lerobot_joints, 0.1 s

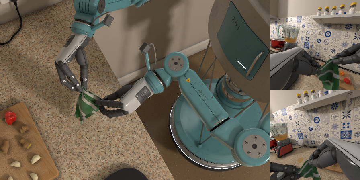R joints 63 12 -24 80 53 -64 42, 655 -37 1133, 6 79 -61, 99 3 14, 0, tips 14 38 125, 21 50 126, 5 51 126. L joints 80 18 -81 104 3 -90 138, 618 19 1094, 71 -44 -56, -65 -72 -26, 0, tips 15 -40 126, 25 -48 125, 4 -50 127. Torso joints 317. Camera 788 434 2094, -24 -37 -90, -88 47 4
{"right_j1.pos": 63.1, "right_j2.pos": 12.5, "right_j3.pos": -23.9, "right_j4.pos": 80.5, "right_j5.pos": 53.4, "right_j6.pos": -63.7, "right_j7.pos": 42.2, "right_grip.pos": 0, "right_thumb_x.pos": 14.2, "right_thumb_y.pos": 37.6, "right_thumb_z.pos": 125.4, "right_index_x.pos": 21.1, "right_index_y.pos": 50.4, "right_index_z.pos": 125.7, "right_middle_x.pos": 4.7, "right_middle_y.pos": 51.1, "right_middle_z.pos": 125.6, "left_j1.pos": 80.4, "left_j2.pos": 18.5, "left_j3.pos": -80.9, "left_j4.pos": 103.5, "left_j5.pos": 2.7, "left_j6.pos": -89.9, "left_j7.pos": 138.1, "left_grip.pos": 0, "left_thumb_x.pos": 15.4, "left_thumb_y.pos": -40.0, "left_thumb_z.pos": 126.0, "left_index_x.pos": 25.0, "left_index_y.pos": -48.5, "left_index_z.pos": 125.1, "left_middle_x.pos": 4.0, "left_middle_y.pos": -49.7, "left_middle_z.pos": 126.9, "t1.pos": 316.6}

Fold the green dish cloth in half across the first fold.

{"right_j1.pos": 63.1, "right_j2.pos": 12.5, "right_j3.pos": -23.9, "right_j4.pos": 80.5, "right_j5.pos": 53.3, "right_j6.pos": -63.7, "right_j7.pos": 42.2, "right_grip.pos": 0, "right_thumb_x.pos": 16.8, "right_thumb_y.pos": 56.0, "right_thumb_z.pos": 118.9, "right_index_x.pos": 20.3, "right_index_y.pos": 38.2, "right_index_z.pos": 120.6, "right_middle_x.pos": 4.9, "right_middle_y.pos": 46.8, "right_middle_z.pos": 123.4, "left_j1.pos": 80.3, "left_j2.pos": 18.5, "left_j3.pos": -80.8, "left_j4.pos": 103.6, "left_j5.pos": 2.7, "left_j6.pos": -89.9, "left_j7.pos": 138.1, "left_grip.pos": 0, "left_thumb_x.pos": 16.7, "left_thumb_y.pos": -62.2, "left_thumb_z.pos": 118.2, "left_index_x.pos": 19.8, "left_index_y.pos": -36.1, "left_index_z.pos": 119.9, "left_middle_x.pos": 4.7, "left_middle_y.pos": -41.5, "left_middle_z.pos": 122.7, "t1.pos": 316.7}
